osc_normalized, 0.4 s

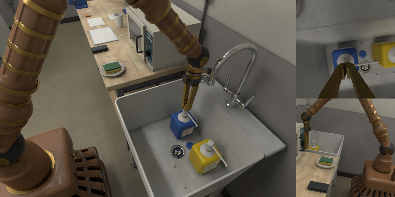R 846 -9 803, 0 0 -100, 0 -100 0, 0. Camera 411 -513 1531, 26 64 -72, 92 -39 -1

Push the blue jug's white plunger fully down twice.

[-0.003, -0.003, -0.092, 0.000, 0.000, 0.000, 1.00]
